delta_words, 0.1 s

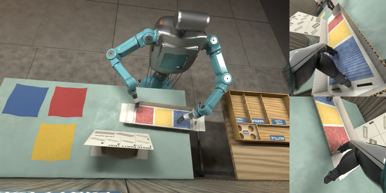R 61 1211 530, -13 96 24, 47 28 -84, 96, tips 16 -12 123, 21 105 124, 4 106 125. L 502 1258 391, 6 100 -6, 97 -5 23, 96, tips 15 12 123, 21 -106 124, 3 -111 124. Base. Camera 2076, 11 90 42, 99 -13 0

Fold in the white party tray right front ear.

R right 14 down 1 near 1 ccw 3t501501500i500502499m499501500 L right 4 down 13 away 4 tipaway 2 tipright 3 close 5t500500500i500500500m503511503 B500500500
